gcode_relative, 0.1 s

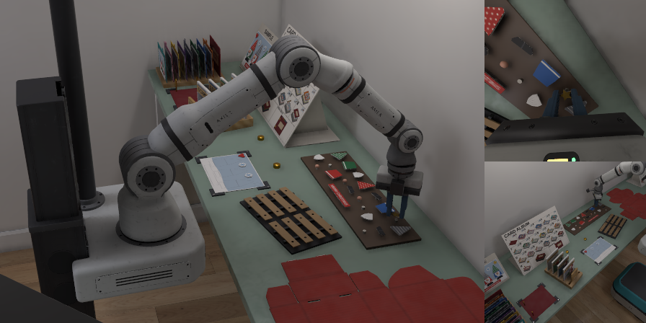R 699 -4 39, 1 0 -100, 81 -59 1, 23. Base. Camera -108 -1360 1035, 24 84 -48, 96 -28 0

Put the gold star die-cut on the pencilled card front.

G91 G1 X-9.1 Y9.5 Z2.3 A0.0 B0.0 C0.0 S21.0
